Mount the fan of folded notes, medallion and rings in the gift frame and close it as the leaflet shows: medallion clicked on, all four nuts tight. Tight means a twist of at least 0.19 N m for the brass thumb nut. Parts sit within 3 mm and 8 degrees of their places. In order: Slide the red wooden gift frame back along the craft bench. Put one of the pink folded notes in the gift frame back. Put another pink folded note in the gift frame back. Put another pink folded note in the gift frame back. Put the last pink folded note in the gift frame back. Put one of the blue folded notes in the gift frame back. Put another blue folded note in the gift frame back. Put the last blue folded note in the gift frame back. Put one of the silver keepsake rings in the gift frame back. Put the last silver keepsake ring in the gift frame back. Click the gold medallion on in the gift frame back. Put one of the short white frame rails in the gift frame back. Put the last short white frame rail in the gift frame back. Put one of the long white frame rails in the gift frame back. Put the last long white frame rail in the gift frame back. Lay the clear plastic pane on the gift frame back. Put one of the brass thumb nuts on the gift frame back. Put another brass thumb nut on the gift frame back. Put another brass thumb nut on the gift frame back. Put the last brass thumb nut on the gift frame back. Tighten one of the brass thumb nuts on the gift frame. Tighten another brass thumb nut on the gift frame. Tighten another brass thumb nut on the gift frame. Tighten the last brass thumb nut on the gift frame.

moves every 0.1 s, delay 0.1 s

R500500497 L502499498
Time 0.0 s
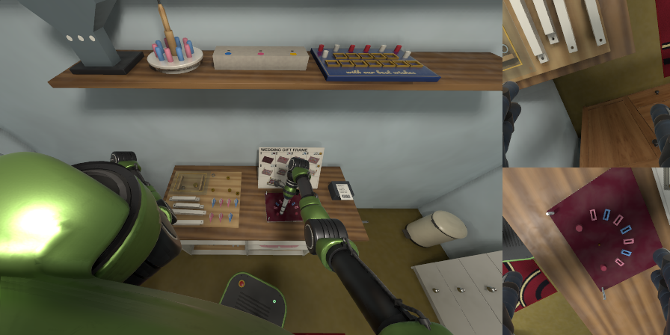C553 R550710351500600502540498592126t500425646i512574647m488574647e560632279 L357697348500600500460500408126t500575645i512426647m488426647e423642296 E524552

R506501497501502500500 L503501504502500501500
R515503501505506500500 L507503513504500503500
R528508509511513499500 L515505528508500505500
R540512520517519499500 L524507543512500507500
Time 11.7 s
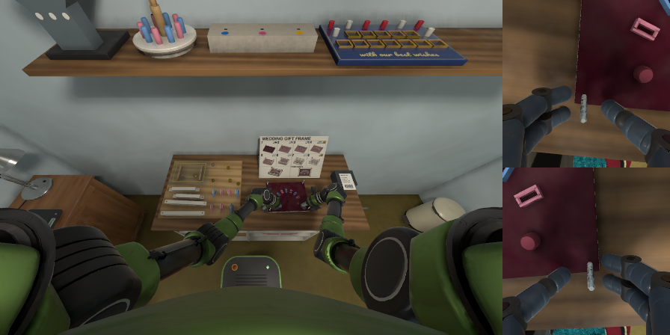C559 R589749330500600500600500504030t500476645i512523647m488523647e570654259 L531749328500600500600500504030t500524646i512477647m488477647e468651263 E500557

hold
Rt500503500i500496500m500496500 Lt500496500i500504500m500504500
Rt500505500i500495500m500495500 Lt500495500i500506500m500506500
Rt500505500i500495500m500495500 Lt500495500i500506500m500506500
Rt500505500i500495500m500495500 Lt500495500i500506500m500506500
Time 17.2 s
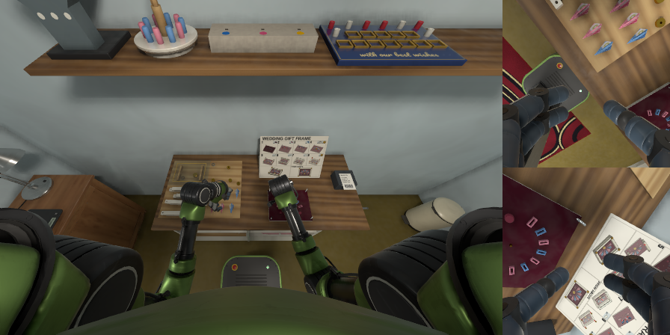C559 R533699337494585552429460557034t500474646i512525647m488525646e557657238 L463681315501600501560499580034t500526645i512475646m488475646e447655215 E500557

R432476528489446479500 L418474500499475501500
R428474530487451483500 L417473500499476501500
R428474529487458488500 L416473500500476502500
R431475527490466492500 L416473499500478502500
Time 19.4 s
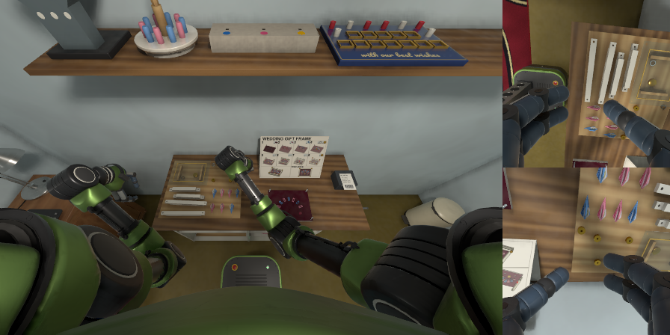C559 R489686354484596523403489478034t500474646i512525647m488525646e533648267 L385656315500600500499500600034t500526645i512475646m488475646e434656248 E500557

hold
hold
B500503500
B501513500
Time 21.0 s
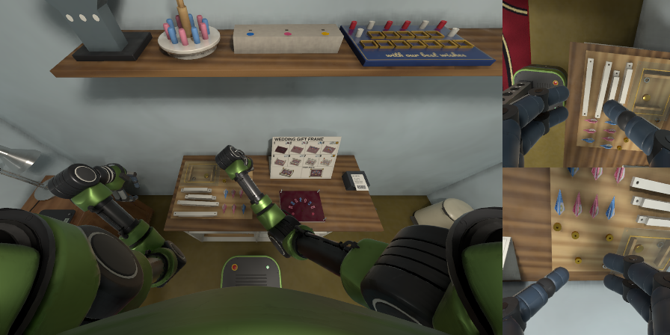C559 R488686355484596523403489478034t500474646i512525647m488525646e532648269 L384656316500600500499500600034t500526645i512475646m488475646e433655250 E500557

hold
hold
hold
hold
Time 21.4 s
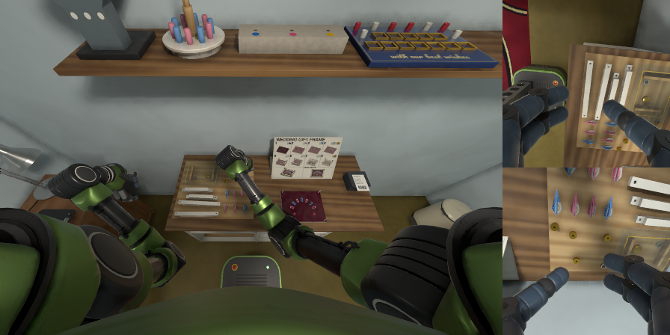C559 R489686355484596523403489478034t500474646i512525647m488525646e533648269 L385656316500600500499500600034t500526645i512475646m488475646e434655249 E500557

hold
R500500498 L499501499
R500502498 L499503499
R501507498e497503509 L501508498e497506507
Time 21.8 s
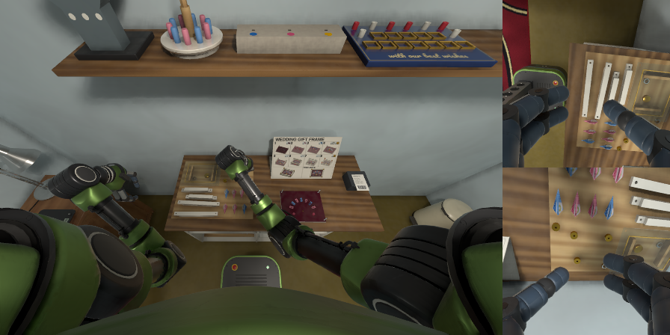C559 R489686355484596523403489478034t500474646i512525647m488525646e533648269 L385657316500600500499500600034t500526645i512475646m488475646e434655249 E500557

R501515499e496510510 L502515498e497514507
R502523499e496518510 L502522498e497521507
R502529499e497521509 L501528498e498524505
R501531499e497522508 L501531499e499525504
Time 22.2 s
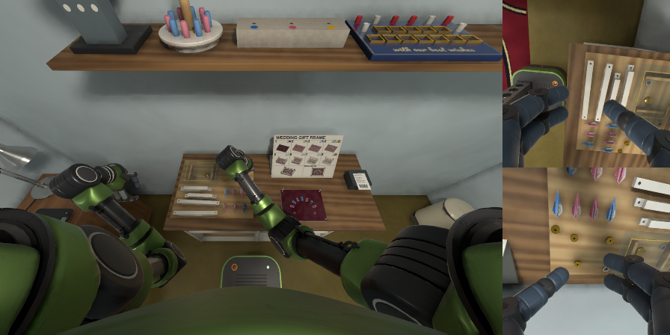C559 R489687356484596523403489478034t500474646i512525647m488525646e533648269 L385657316500600500499500600034t500526645i512475646m488475646e434656249 E500557

R501530498e497522508 L501530498e498525505
R501528498e497522508 L501528498e498525505
R501526498e497521509 L500525498e496524507
R501525498e496521509 L500525498e496524507
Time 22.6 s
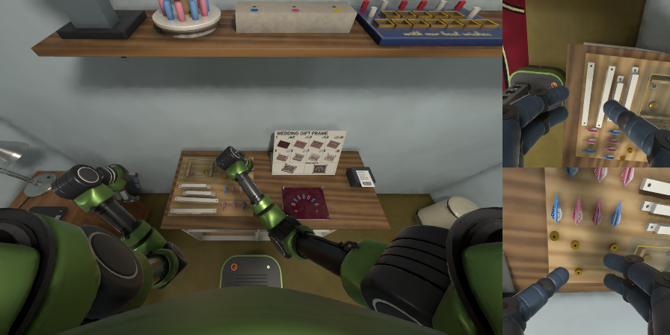C559 R489688355484596523403489478034t500474646i512525647m488525646e533648269 L385658316500600500499500600034t500526645i512475646m488475646e435656249 E500557

R501525499e496521509 L501525499e496524507
R501526499e497521509 L501527499e497525506
R501525499e497521509 L501526499e497524506
R501525498e497521508 L501525498e497524506
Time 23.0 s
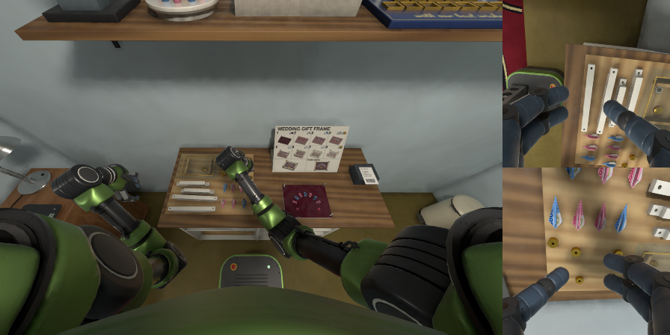C559 R489688356484596523403489478034t500474646i512525647m488525646e533648269 L385658316500600500499500600034t500526645i512475646m488475646e435656249 E500557

R501525498e497521508 L501525498e497524506
R501525498e497521508 L501524498e496524507
R501523499e496521509 L501523498e495524508
R501518499e496520509 L500518499e493522510
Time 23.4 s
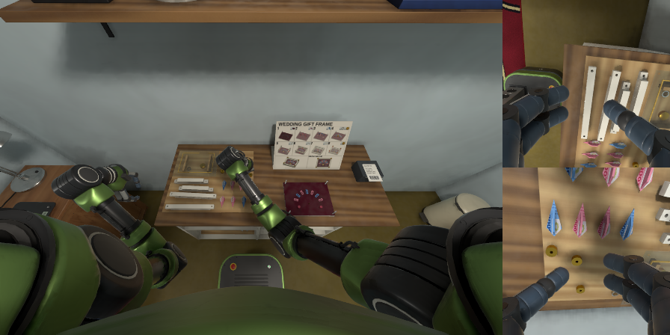C559 R489687356484596523403489478034t500474646i512525647m488525646e533648269 L385658317500600500499500600034t500526645i512475646m488475646e434656249 E500557

R501511499e496512509 L500511499e494514509
hold
L501501498
hold
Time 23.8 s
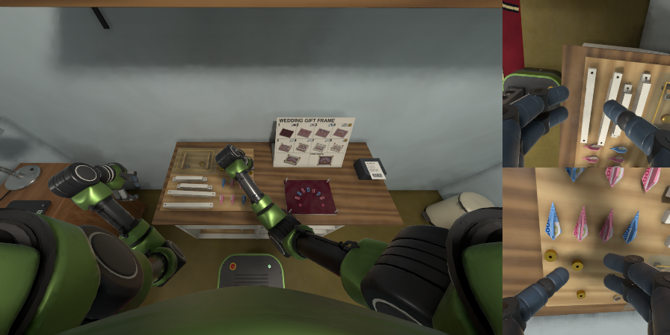C559 R489686356484596523403489478034t500474646i512525647m488525646e533648270 L385656317500600500499500600034t500526645i512475646m488475646e434655250 E500557

hold
hold
R500512500497503498500t500502500i500498500m500499500
R499524501493506496500t500511500i500490500m500490500
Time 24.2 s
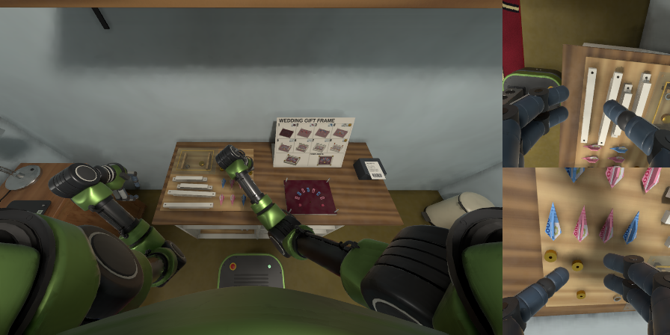C559 R489687356485596522403490479033t500474646i512525647m488525646e533648270 L385656317500600500499500600034t500526645i512475646m488475646e433655250 E500557

R498537502488511493500t500502500i500498500m500499500
R498543502484514491500t500502500i500498500m500499500
R499541501484513491500t500506500i500494500m500495500
R500534499487510494500t500506500i500495500m500495500
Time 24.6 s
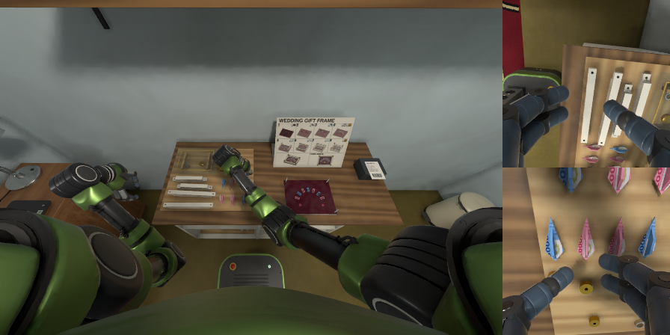C559 R488701357497600507400497494022t500480646i512520647m488520647e525640280 L385656317500600500499500600034t500526645i512475646m488475646e434655250 E500557

R501521498492506497500t500506500i500494500m500495500
R502510497t500502499i500498499m500499499
Rt500507497i500494498m500495498
Rt500501500i500499500m500499500
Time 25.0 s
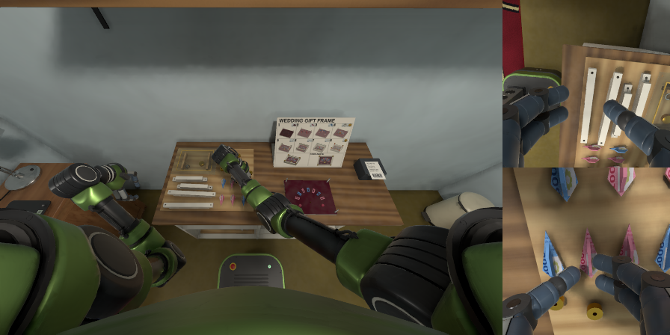C559 R488706356500600500400500500010t500487645i512514646m488515646e522636285 L385656316500600500499500600034t500526645i512475646m488475646e434655250 E500557

Rt500504499i500497500m500497500
Rt500507497i500495498m500495498
R500507499t500498501i500500501m500499501
R498515498500501499500t500495502i500502501
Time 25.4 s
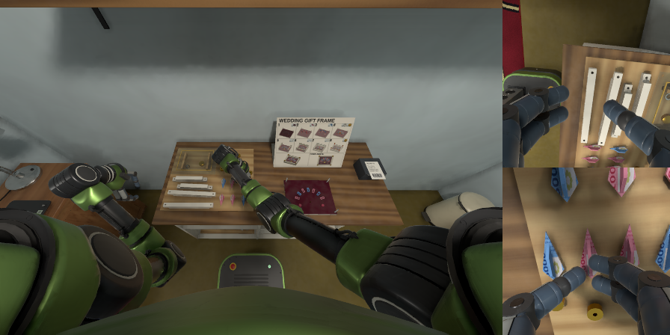C559 R488707356500600500400500500001t500492643i512510645m488511645e522636285 L385656316500600500499500600034t500526645i512475646m488475646e434655250 E500557

R498519497
R500518497
R501511497
hold
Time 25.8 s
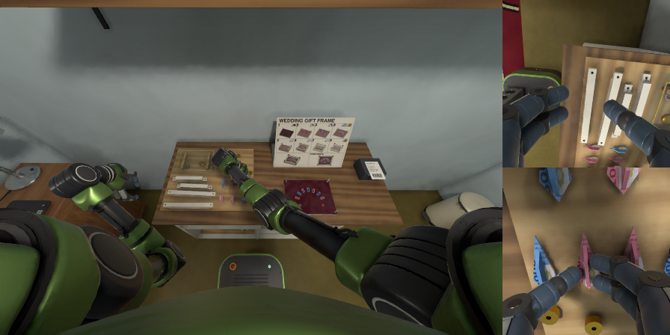C559 R487713356501600500400501501009t500486646i512513647m488513647e520633288 L385656316500600500499500600034t500526645i512475646m488475646e434655250 E500557

R502501497
hold
hold
Rt500503500i500497500m500497500
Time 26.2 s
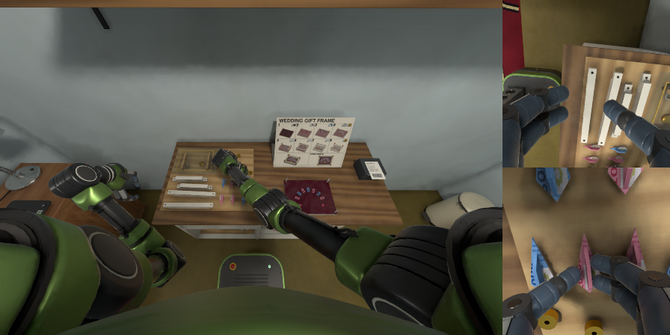C559 R487714356501600500400501501010t500486646i512513647m488513647e520633288 L385656316500600500499500600034t500526645i512475646m488475646e434655250 E500557

Rt500505500i500495500m500494500
Rt500505500i500495500
Rt500505500i500494500m500494500
R503499497t500503499i500498499m500497499
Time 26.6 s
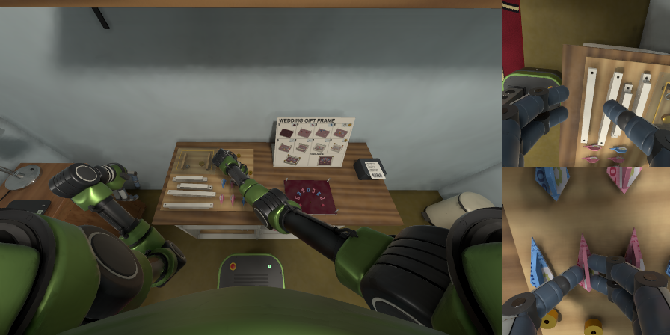C559 R487713357501600500400501501004t500489647i512509647m488510648e520633288 L385656317500600500499500600034t500526645i512475646m488475646e434655250 E500557

R502491497t500507497i500496498m500496498
R503480498t500510495i500494496m500493496
R510473497501497500500i500494497
R522474493501493500500i500493497m500493497
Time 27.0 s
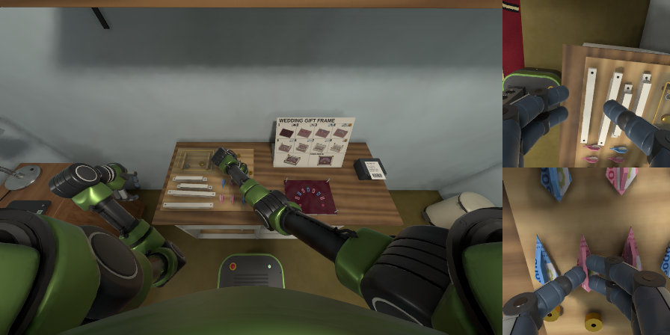C559 R487709356501600500400501500000t500492645i512508646m488508646e521634287 L385657316500600500499500600034t500526645i512475646m488475646e434655250 E500557

R542483486500484500500t500507497
R561491481500474500500
R575498476500465500500
R582500475500458500500
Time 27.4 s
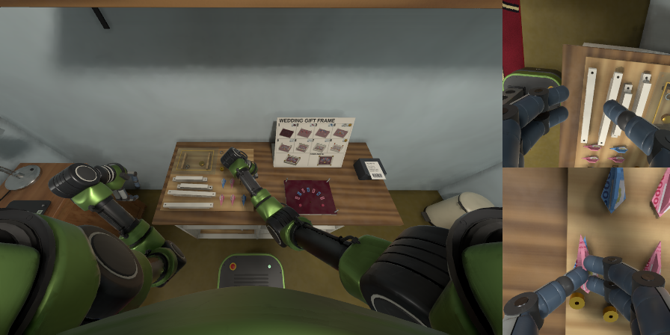C559 R506704351499600500404500473000t500493644i512506646m488506646e536648271 L385656316500600500499500600034t500526645i512475646m488475646e434655250 E500557

R584500474500454499500
R584500474501452499500
R583500474501453499500
R583500474501456499500
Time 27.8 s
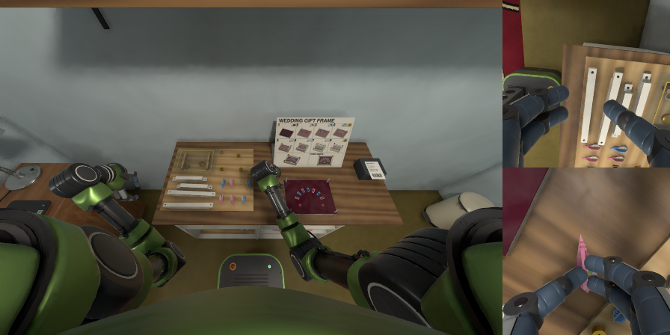C559 R530704344499600499428499431000t500492645i512507646m488507646e550656254 L385656317500600500499500600034t500526645i512475646m488475646e433655250 E500557

R580500475501462499500
R575501476502470499500
R559504481502481499500
R541509487501490499500
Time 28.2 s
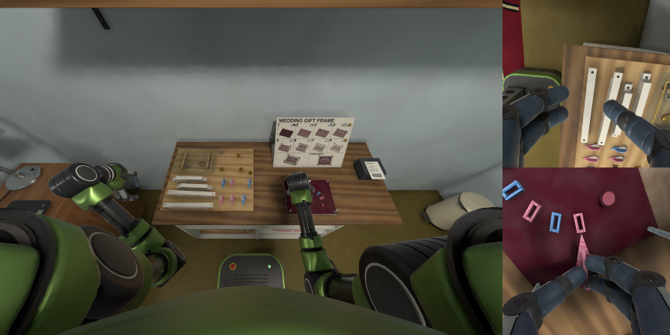C558 R560704336499600500465500406000t500491645i512508646m488508646e558657230 L385656317500600500499500600034t500526645i512475646m488475646e433655251 E500557

R522509493
hold
hold
R500501498
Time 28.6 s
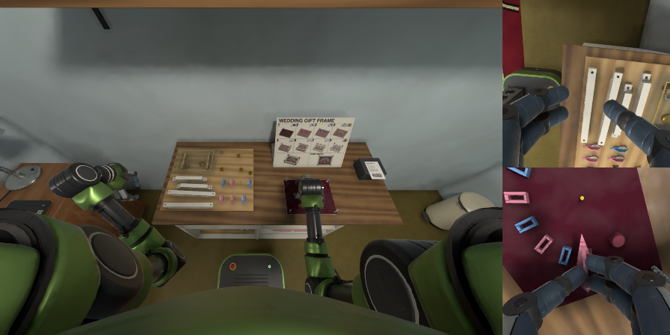C559 R565706334500600500469500405000t500491645i512508646m488508646e558657228 L385656317500600500499500600034t500526645i512475646m488475646e433655250 E500557

hold
hold
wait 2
R499501499
hold
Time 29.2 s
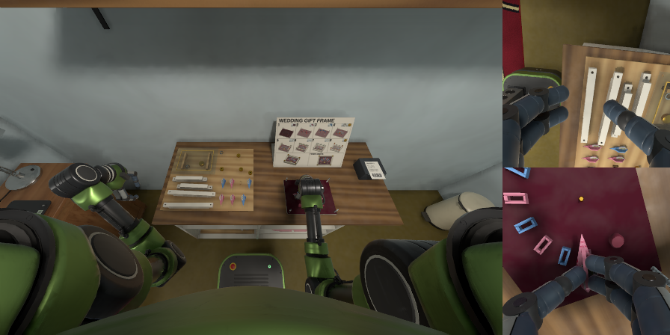C559 R565706334500600500469500405000t500491645i512508646m488508646e558657228 L385656317500600500499500600034t500526645i512475646m488475646e433655250 E500557

hold
hold
R502507497
R503514496
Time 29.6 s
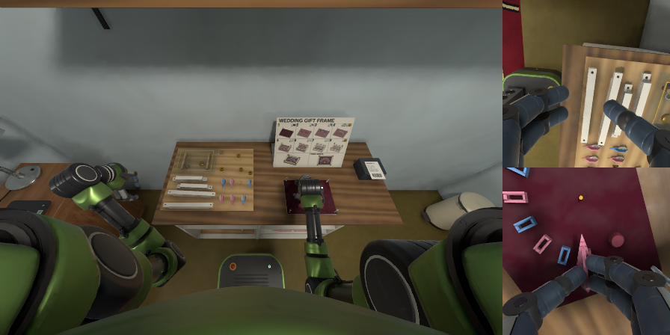C559 R565706334500600500469500405000t500491645i512508646m488508646e558657228 L385656317500600500499500600034t500526645i512475646m488475646e433655250 E500557

R502517496
R501515498
R500510498
hold
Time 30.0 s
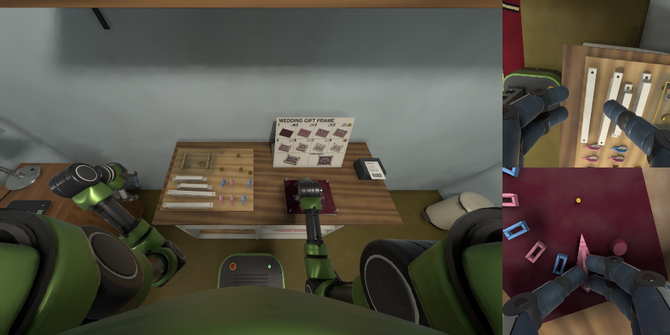C559 R566711333500600500469500405000t500491645i512508646m488508646e558657227 L385656317500600500499500600034t500526645i512475646m488475646e433655250 E500557

hold
R500501499
hold
Rt500505498i500494498m500495498
Rt500502499i500498499m500498499
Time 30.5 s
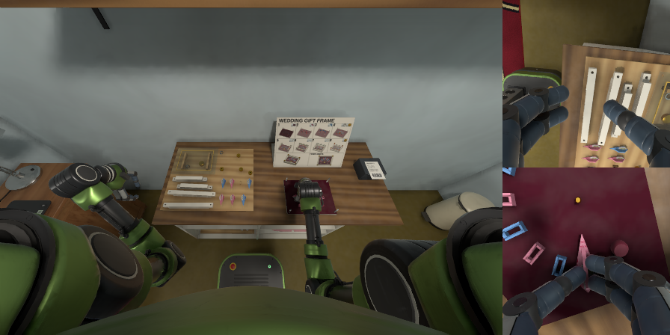C558 R566712333500600500469500405000t500491645i512508646m488508646e558657227 L385656317500600500499500600034t500526645i512475646m488475646e433655250 E500557

Rt500499500i500501500m500501500
Rt500498500i500502500m500502500
Rt500497500i500503500m500503500
Ri500503500m500503500
hold
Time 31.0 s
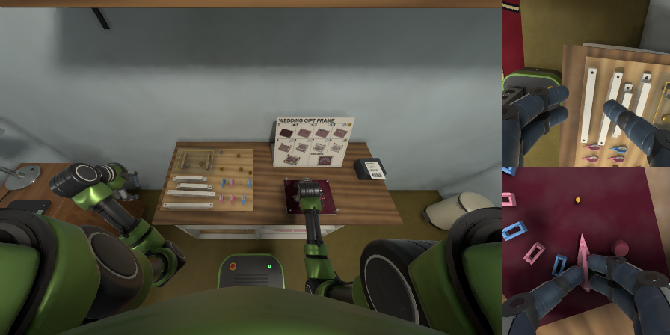C559 R566712333500600500469500405006t500488645i512511646m488511647e558657227 L385656317500600500499500600034t500526645i512475646m488475646e433655250 E500557

Rt500499500m500502500
Rt500499500i500501500
Rt500499500
R500498499i500501500
R500488499
R500477499
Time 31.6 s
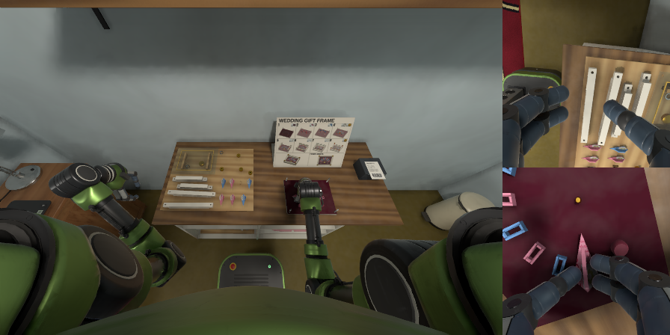C559 R566711333500600500469500405009t500486645i512513647m488513647e558657227 L385656317500600500499500600034t500526645i512475646m488475646e433655250 E500557

R500469499
R501468498
R501477498
hold
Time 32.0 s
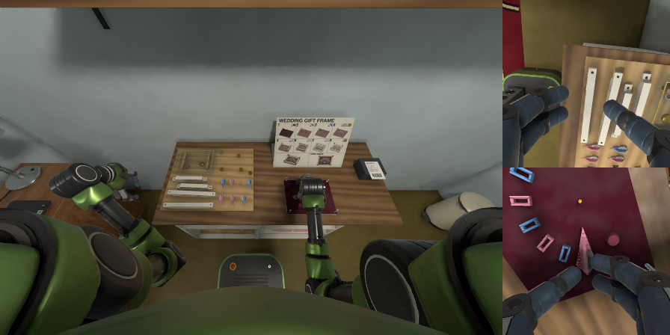C558 R566700333500600500469500405009t500486645i512513647m488513647e558657228 L385656317500600500499500600034t500526645i512475646m488475646e433655250 E500557

hold
hold
hold
B499503500
B496512500
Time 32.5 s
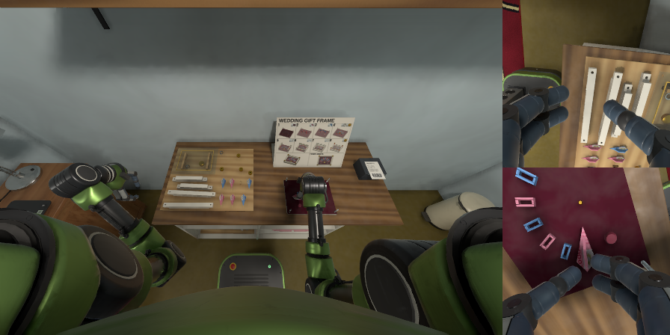C559 R566699333500600500469500405009t500486645i512513647m488513647e557657228 L385656317500600500499500600034t500526645i512475646m488475646e433655250 E500557

B492525500
B488537499
R494498496 B486547499
B484554500
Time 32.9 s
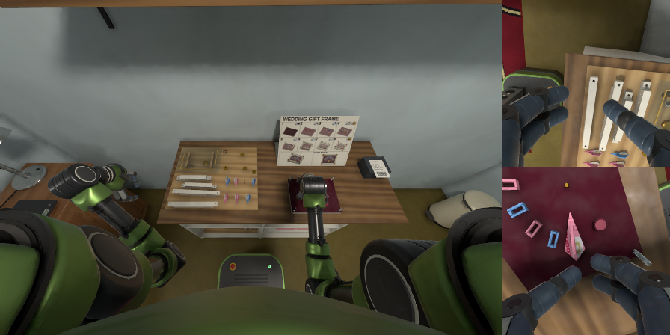C559 R564700331500600500469500405009t500486645i512513647m488513647e553657224 L384656315499600500499500600034t500526645i512475646m488475646e428655246 E500557

B484557500
B484556500
B485552500
B487545500
